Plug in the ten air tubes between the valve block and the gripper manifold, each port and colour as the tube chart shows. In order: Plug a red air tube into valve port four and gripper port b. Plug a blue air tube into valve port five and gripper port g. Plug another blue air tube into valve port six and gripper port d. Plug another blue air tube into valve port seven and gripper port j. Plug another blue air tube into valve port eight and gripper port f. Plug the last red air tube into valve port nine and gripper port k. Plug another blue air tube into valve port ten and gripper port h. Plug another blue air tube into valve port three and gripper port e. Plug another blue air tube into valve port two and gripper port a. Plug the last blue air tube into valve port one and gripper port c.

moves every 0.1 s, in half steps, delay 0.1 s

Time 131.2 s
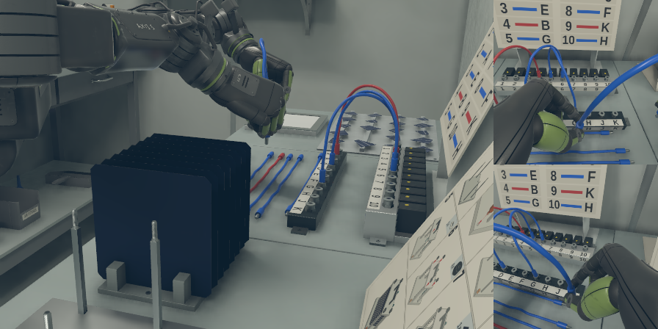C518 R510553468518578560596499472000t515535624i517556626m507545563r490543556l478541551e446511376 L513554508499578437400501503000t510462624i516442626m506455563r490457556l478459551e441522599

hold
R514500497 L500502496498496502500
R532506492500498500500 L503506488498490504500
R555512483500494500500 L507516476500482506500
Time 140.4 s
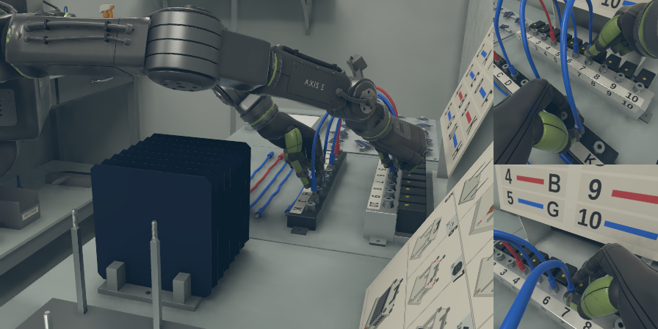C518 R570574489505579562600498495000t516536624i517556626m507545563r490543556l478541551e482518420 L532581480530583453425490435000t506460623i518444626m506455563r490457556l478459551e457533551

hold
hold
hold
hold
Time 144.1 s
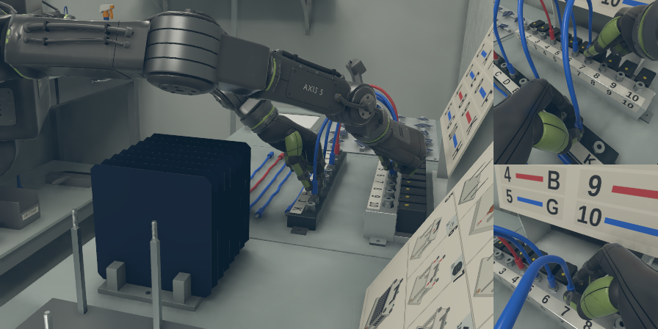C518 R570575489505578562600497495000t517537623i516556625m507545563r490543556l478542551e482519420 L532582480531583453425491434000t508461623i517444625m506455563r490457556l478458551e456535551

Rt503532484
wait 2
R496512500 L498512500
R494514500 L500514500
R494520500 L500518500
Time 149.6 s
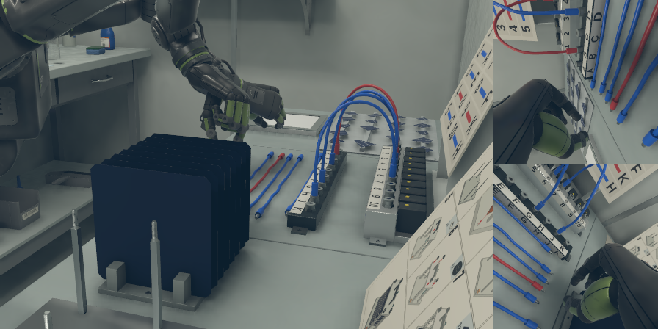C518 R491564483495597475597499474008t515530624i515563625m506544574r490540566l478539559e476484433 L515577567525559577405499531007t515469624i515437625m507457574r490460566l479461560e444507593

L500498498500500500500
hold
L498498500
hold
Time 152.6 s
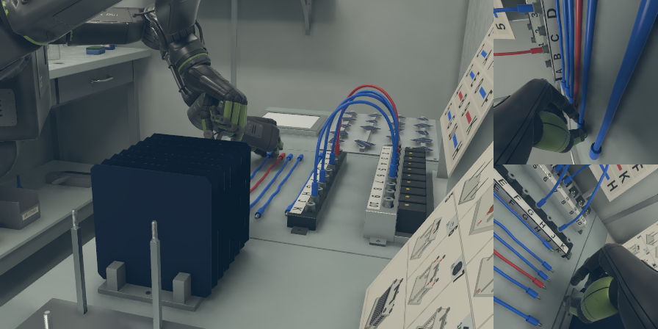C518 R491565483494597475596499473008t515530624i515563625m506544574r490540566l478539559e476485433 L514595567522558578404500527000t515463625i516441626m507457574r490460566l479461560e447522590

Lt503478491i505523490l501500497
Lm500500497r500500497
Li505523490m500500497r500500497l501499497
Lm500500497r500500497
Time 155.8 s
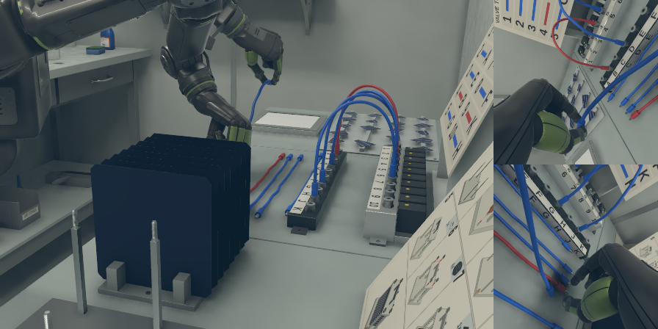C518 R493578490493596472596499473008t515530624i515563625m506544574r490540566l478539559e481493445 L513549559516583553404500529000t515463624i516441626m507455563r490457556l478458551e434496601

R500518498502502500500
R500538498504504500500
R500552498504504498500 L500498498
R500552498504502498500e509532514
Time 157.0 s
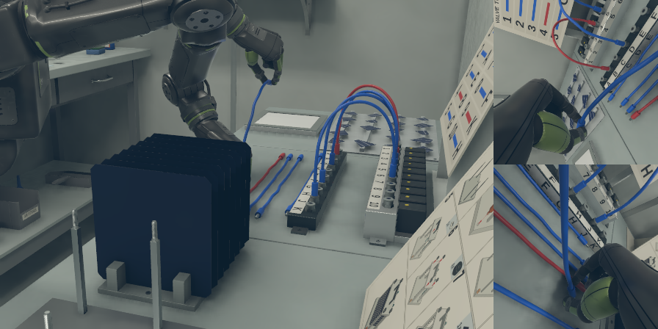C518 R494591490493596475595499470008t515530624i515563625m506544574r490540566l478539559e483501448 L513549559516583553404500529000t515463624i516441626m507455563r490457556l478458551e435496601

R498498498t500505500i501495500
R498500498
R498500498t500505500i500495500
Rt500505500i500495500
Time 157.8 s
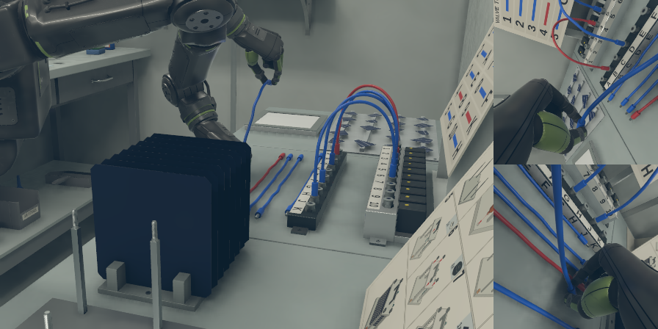C518 R493591489493596475595499470000t515535624i516557625m506544573r490540565l479539558e483501448 L513549559516583553404500529000t515463624i516441626m507455563r490457556l478458551e435496601

Rt502518494i503484494m500500497r500500497l500500498
Rm500500497r500500497l500500498
Rm500500497r500500497l500500498 L498498498
R498494498504502500500t502516494m500500497r500500497l501501498 L498498492494498500500
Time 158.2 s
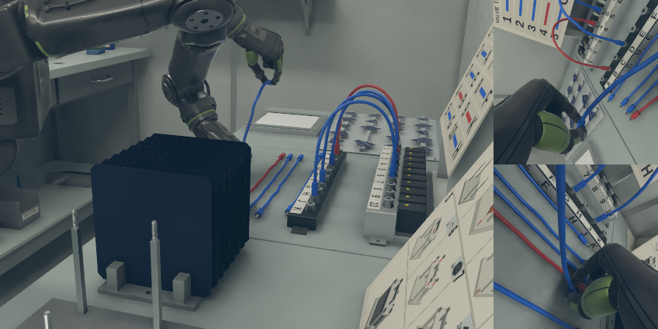C518 R493591489493596475595499470000t515537624i518557626m506544569r490540561l479540555e483501448 L513549559516583553404500529000t515463624i516441626m507455563r490457556l478458551e435496601

R498488498508502498500 L499500486488498503500
R498480496516500495500m500500497r500501497l500501498 L499500474480496503500
R498474494520498493500 L500500464472496503500
R502468492524500493500i501482493m500500497l500500498 L500500458468494506500
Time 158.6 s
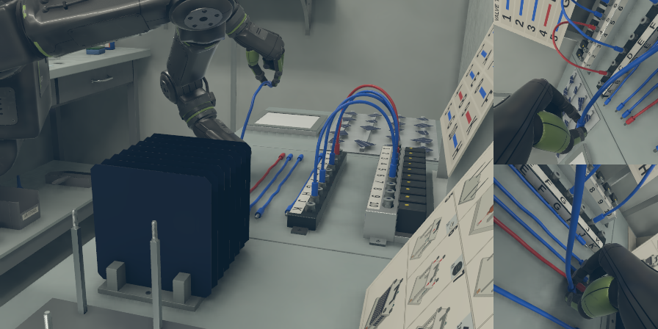C518 R493588489495598483595500470000t515537624i518557626m506544566r490541558l479541553e483499441 L513549555514589544404502527000t515463624i516441626m507455563r490457556l478458551e435498601

R503466488526500493500 L500502458466494506500
R511464481526500493500t504516495m500501498r499501499l500501499 L500504456464494506500e506512498
R515464477524500493500 L500504458464494506500e504512500
R517462475526500493500 L500504456464494506500e506524502
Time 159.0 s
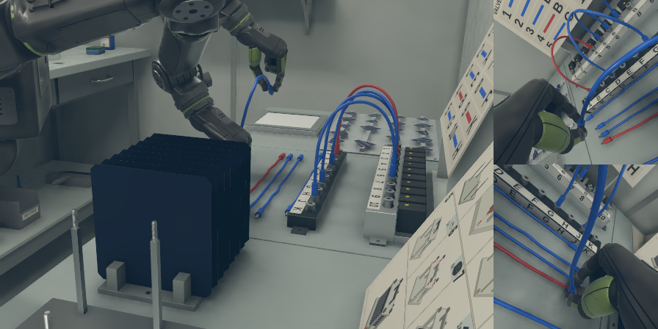C518 R496580486501600504595500470000t515536624i516557626m506545563r490542556l478541551e480496426 L513551543507598517402504521000t515463624i516441626m507455563r490457556l478458551e437501600

R517462473526500493500t503517493i503484493r500502499 L500504458464494504500e506526502
R519462473524500491500 L500504458466494504500e506528502
R519462475524500491500 L500504460466494506500e506530502
R519462475526500493500e462530414 L500506460464494506500e506528500
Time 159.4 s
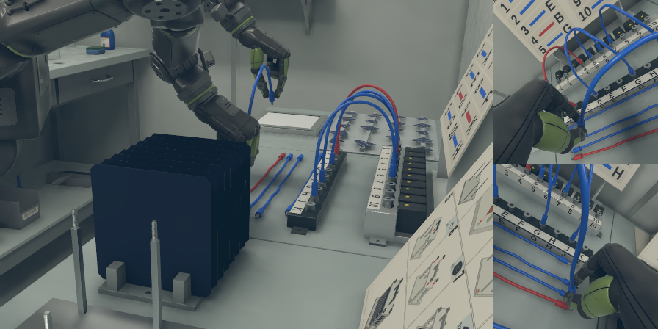C518 R500573482506598520595500470000t516536624i516557625m506545563r490543556l478542551e473496408 L514552534504600494401505516000t515463624i516441626m507455563r490457556l478458551e438507601

R519462473526500493500 L500506458464494506500
R519464471526500493500t502516494 L498506458466494506500
R517462475526498491500 L498506458466494506500
R519462475524500491500 L500508460464494504500
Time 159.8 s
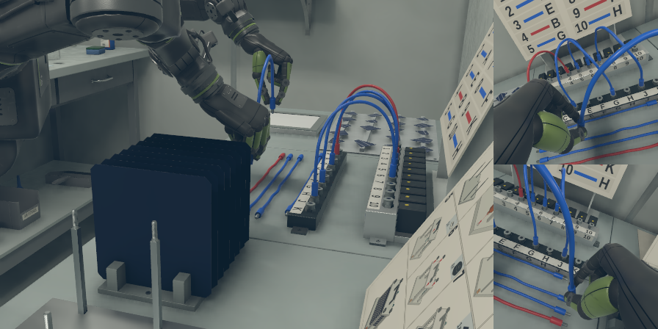C518 R505565477511592539596501471000t516536624i516557625m506545563r490543556l478542551e463503391 L514554524500595469401503510000t515463624i516441626m507455563r490457556l478458551e439513601

R519464475524500493500 L500508460464494504500
R519464477524500493500 L498508462466492506500
R517466479524500493500 L498506464468494506500
R511476483518500495500 L499504472476496503500
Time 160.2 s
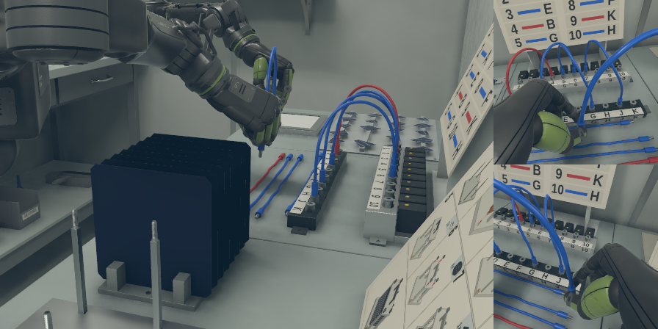C518 R509557472516582554596500471000t516536624i516557625m506545563r490543556l478542551e452508380 L514555514498584445400501504000t515463624i516441626m507455563r490457556l478458551e440521600

R505484490512500495500 L499502484484498501500
R502490498 L498500492492498500500
hold
hold
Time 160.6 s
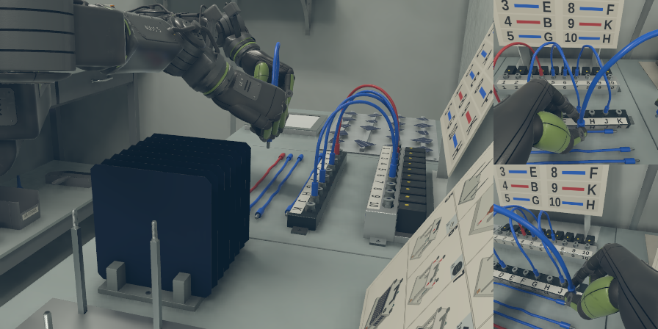C518 R511555470518578560596500471000t516536624i516557625m506545563r490543556l478542551e449510378 L514556510499578437400500503000t515463624i516441626m507455563r490457556l478458551e440524600

hold
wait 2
R496498502
R496498504 L496496504
Rt501516494i503483493
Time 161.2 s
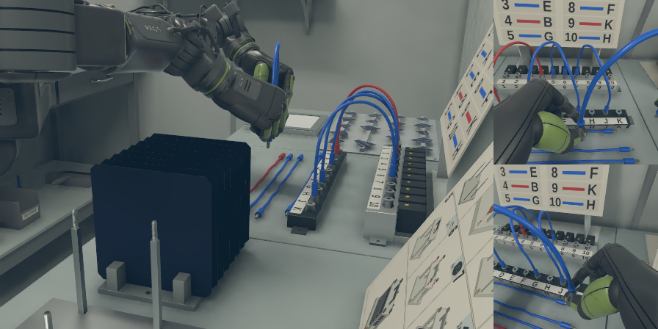C518 R511555471518578560596500471000t516536624i516557625m506545563r490543556l478542551e450510378 L514556510498578437400500503000t515463624i516441626m507455563r490457556l478458551e440524600

hold
hold
L498498500
R504498500 L500500500500498500500
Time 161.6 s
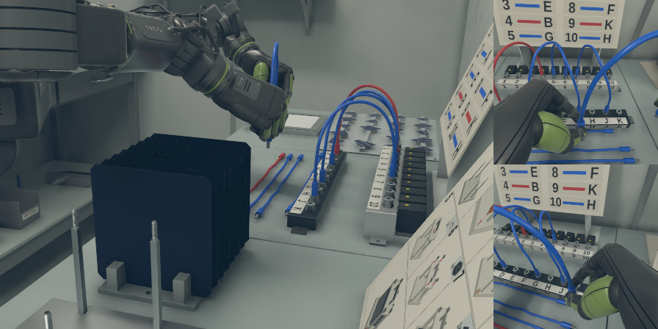C518 R511555471518578560596500471000t515536624i516557625m506545563r490543556l478542551e450510378 L514556510498578437400500503000t515463624i516441626m507455563r490457556l478458551e440524600

R514500495 L504504502500492500500
R532504490 L510508504502482500500e504496496
R553508485500502500500e510494507 L516514501502474500500e507498488
R565508481502504498500e514490509 L520516501502466498500e515506483
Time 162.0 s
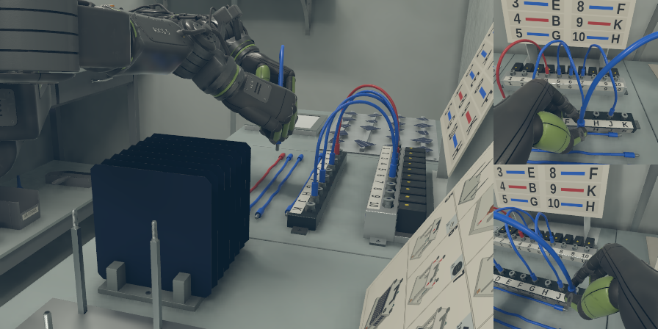C518 R518556469518578560596500471000t515536624i516557625m506545563r490543556l478542551e451510379 L517558510506578438400500491000t515463624i516441626m507455563r490457556l478458551e441524598

R571508478 L522516503502464498500
R571512480500504498500 L522518503502462500500t502489497i502512496
R571510486500504498500 L524518501502462500500t502490497i502511496
R568508499502504498500 L524518501502462500500t502489496i502512496
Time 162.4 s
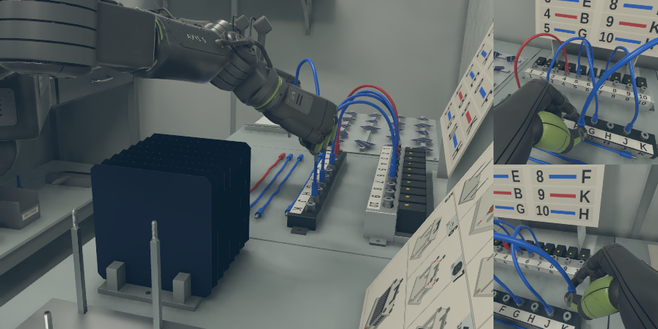C518 R535559464521577560595499468000t515536624i516557625m506545563r490543556l478542551e456509383 L523562511523579444407501463000t515463624i516442626m507455563r490457556l478458551e445527593

R567508515502504498500 L522518501502462500500t502490497i502511497
R566510531e551492550 L524516499502462498500t501490497
R564510539502504498500e551490556 L524516497502464498500
R562510541e551496562 L524518497502464500500
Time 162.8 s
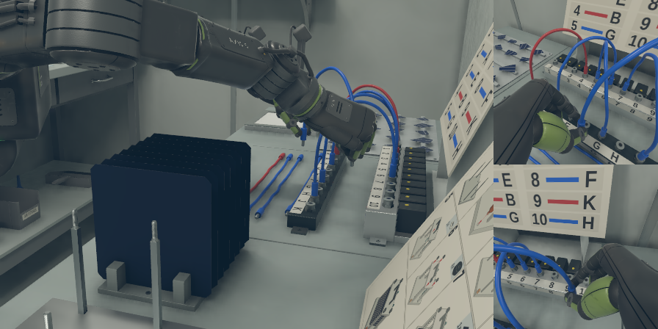C518 R552562471523576561594499466000t515536624i516557625m506545563r490543556l478542551e466507393 L530567510539580454423502436000t515463624i516442626m507455563r490457556l478458551e450530583

R562510541500504498500e547504562 L524518495502462500500
R558510539500504496500e543506562 L524518495502464500500t501489496i501511496
R550512534 L524518495502466500500
R535518524 L520522495502472500500t501490496i501510496
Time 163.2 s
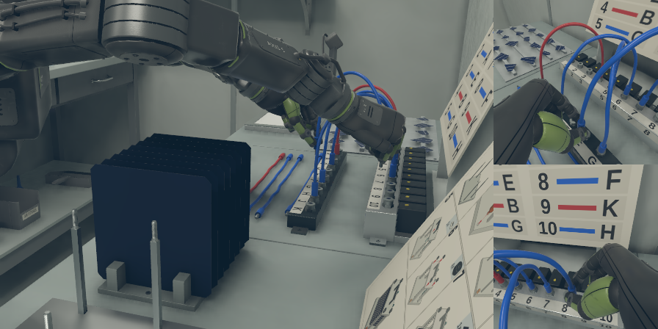C518 R563565478524575561594498465000t515536624i516557625m506545563r490543556l478542551e475508406 L536571510549580466440502420000t515463624i516442626m507455563r490457556l478458551e454532570

R521522517 L516526495502482500500t501489496i502511496
R508520510500502500500 L512526497502490500500t501490497i501510497
R502512506 L506520500e501506484
R500504504 L500510500i502510496e502498492
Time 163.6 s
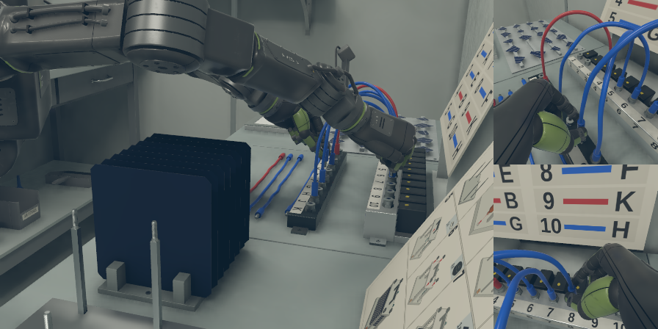C518 R567569480525575561593498464000t515536624i516557625m506545563r490543556l478542551e478511410 L539577509551581471448503415000t515463624i516442626m507455563r490457556l478458551e455535563

L498502502e498500500
R496498502
hold
hold
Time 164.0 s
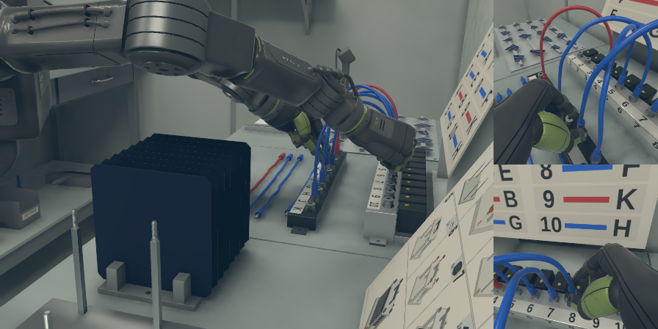C518 R567570480525575561593498464000t515536624i516557625m506545563r490543556l478542551e478511410 L540578509551581471447503415000t515463624i516442625m507455563r490457556l478458551e455535563

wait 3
R498502502 L498502500500500502500
R498508502502500498500 L498506500500500504500
R498510502 L498510500
R498510500 L498510500
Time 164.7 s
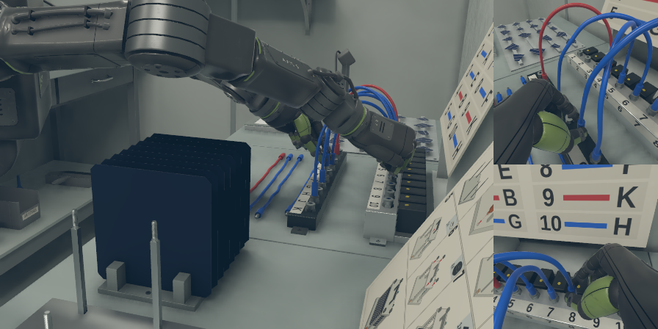C518 R567572480525575562593498464000t515536624i516557625m506545563r490543556l478542551e478513410 L540579509550582471447502415000t515463624i516442625m507455563r490457556l478458551e455535562

R498508500 L498508502
R496506502 L498506502
hold
hold
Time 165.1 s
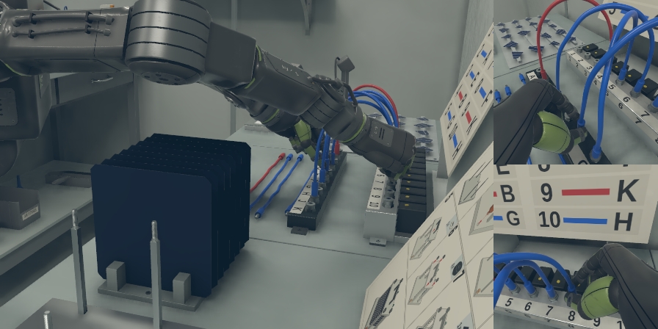C518 R567573480526575562593498464000t515536624i516557625m506545563r490543556l478542551e478514410 L540581509550582471447502415000t516463624i516442625m507455563r490457556l478458551e455536562

hold
R498502500t504525490i505475488m500500501r500500501 L496500502t502485495i502514495
Rt505533484i507467481 L496502502t502480492i503519493
R498504500 L498504502t503477490i504523490
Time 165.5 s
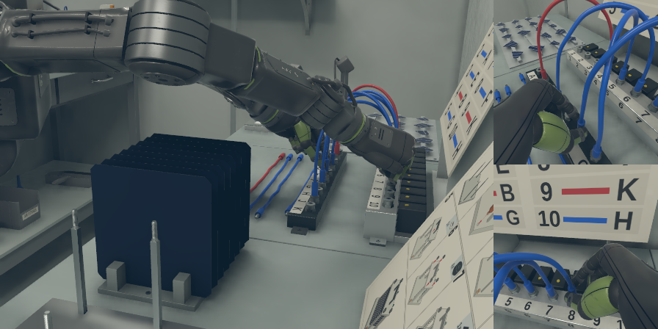C518 R567573480526575562593498464000t515537624i516556625m507545563r490543556l478542551e478514410 L539581509550582471447502415000t516462624i516442625m507455563r490457556l478458551e455536562

R498508500i507467481r500500499 L498506502t503474488i505526488
R496512500m500500499 L498510500t503471486i505529485
R496514500 L498512500t504469484i507532483
R498512502 L498514500t503468483i507534481
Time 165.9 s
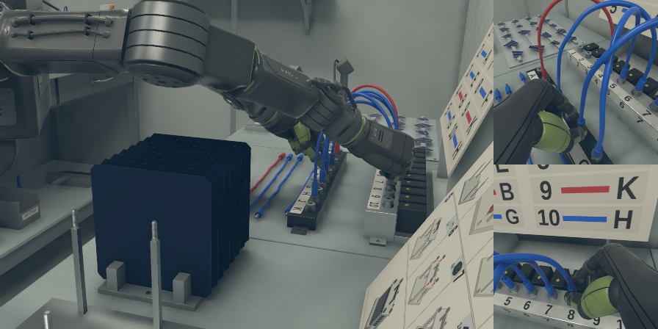C518 R567574480526574562593498464000t515537624i516556625m507545563r490543556l478542551e478516410 L539582509550582471447503415000t516461623i516442625m507455563r490457556l478458551e455537562

R498512500 L498510500
L498510500
hold
hold
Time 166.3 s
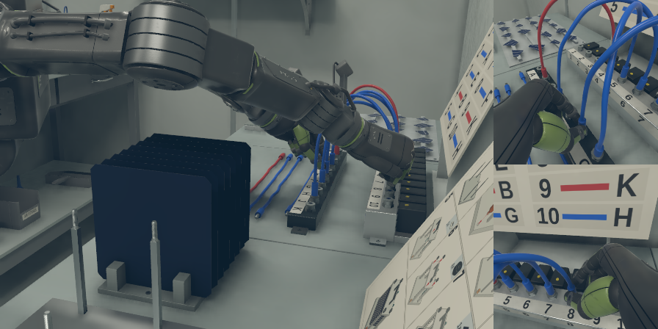C518 R567575480526574562593497464000t516537624i516556625m507545562r490543556l478542551e478516410 L539583509551581471448503415000t516460623i516443625m507455563r490457556l478458551e455538562

R498512502 L498510498
R498514502 L498512498
R498518500 L496516498
R496522500 L496520498
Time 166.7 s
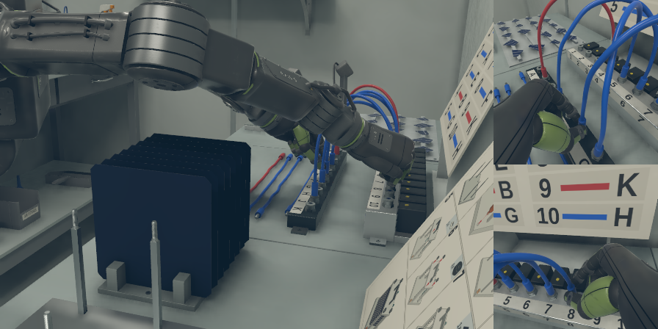C518 R567575480526574562593497464000t516537624i516556625m507545562r490543556l478542551e478516411 L539583509551581472448503415000t516460623i516442625m507455563r490457556l478458551e455538562

R496526500 L496524498
R496530500 L498526498
R496532500 L500526498
R496528500 L500522498
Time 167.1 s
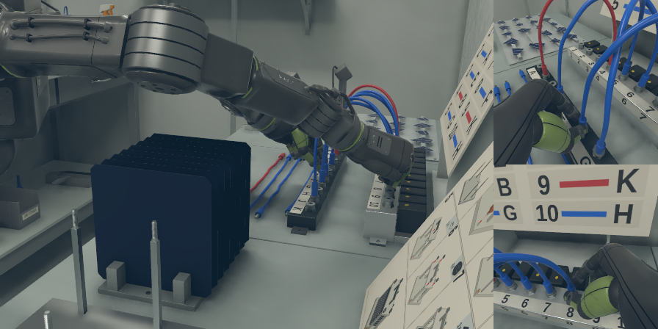C518 R567576480527574562593497464000t517537624i517556625m507545562r490543556l478542551e478518411 L539584509551581472448503415000t517460623i516443625m507455563r490457556l478458551e454539561

R498524500e504498510 L500518498
R498518502t503533483e502496508 L500512498t501470484e502498496
R498512502 L500508498
R498510502 L500504498
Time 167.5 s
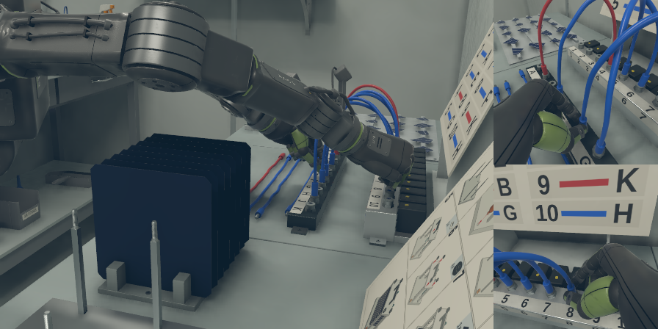C518 R567576480526574562593497464000t517537624i517556625m507545562r490543556l478542551e478516411 L539584509551581472448503415000t517460623i516443625m507455563r490457556l478458551e455538562

R498508500 L500504498
L500504498
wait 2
R498504502 L500500498
R498500502 L500496498
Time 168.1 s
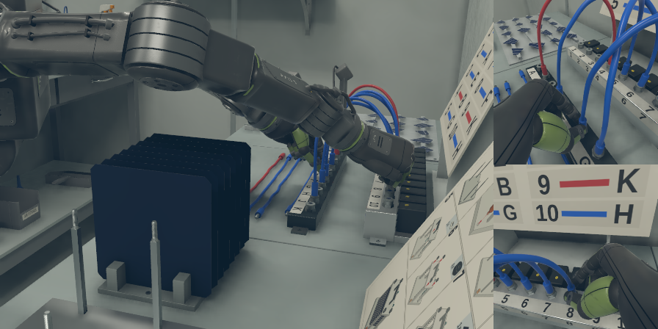C518 R567576480526574562593497464000t516537624i516556625m507545562r490543556l478542551e478516411 L539584509550582472448503415000t517460623i516443625m507455563r490457556l478458551e455538561

R498494500 L500494500
R498492500 L498490500
R498492500
hold
